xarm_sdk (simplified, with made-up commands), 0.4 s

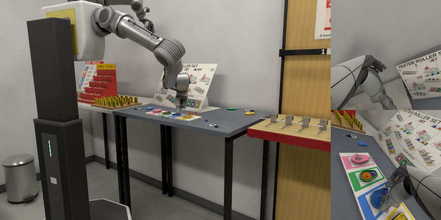R 399 -414 874, -4 11 -99, 94 35 0, 13, tips 17 32 123, 17 73 124, 7 49 67, -11 46 60. L 675 -41 1347, 0 0 -100, -100 0 0, 104, tips 9 10 133, 25 -112 135, 7 -113 135, -11 -113 131. Base. Camera -953 -1142 1196, 84 51 -19, 51 -86 -3
right.set_servo_cartesian([399.0, -413.8, 874.1, -179.9, -6.9, 110.4])
right.set_gripper_position(105)
right.move_thumb(16.5, 31.7, 122.7)
right.move_index(17.4, 72.9, 124.3)
right.move_middle(7.2, 48.6, 67.3)
right.move_ring(-10.8, 46.2, 60.3)
left.set_servo_cartesian([674.8, -41.2, 1347.0, 179.9, 0.1, -90.0])
left.set_gripper_position(850)
left.move_thumb(8.8, 9.9, 133.1)
left.move_index(24.9, -112.5, 134.8)
left.move_middle(6.5, -112.5, 135.3)
left.move_ring(-11.4, -113.3, 131.3)
base.move(0.0, 0.0, 0.0)

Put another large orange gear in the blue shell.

right.set_servo_cartesian([401.9, -421.2, 894.3, -179.8, -6.9, 110.4])
right.set_gripper_position(90)
right.move_thumb(16.2, 31.9, 122.7)
right.move_index(17.4, 69.8, 124.2)
right.move_middle(6.7, 47.9, 76.4)
right.move_ring(-10.8, 44.1, 68.5)
left.set_servo_cartesian([674.7, -40.9, 1347.1, 180.0, 0.1, -90.0])
base.move(0.2, 0.0, 0.0)
